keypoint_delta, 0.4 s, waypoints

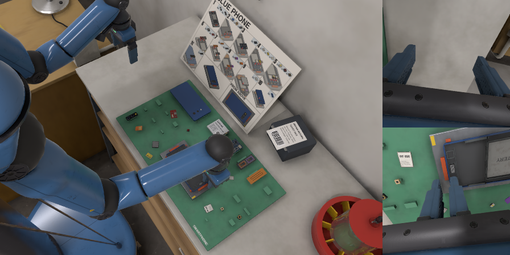R 117 1017 402, -1 100 0, -58 0 82, 15. L -180 938 854, 1 100 1, -63 0 78, 94. Base. Camera 1069, 5 86 50, 100 -6 0

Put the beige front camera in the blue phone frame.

R539511422501499501501500501 L500500500 B500500500
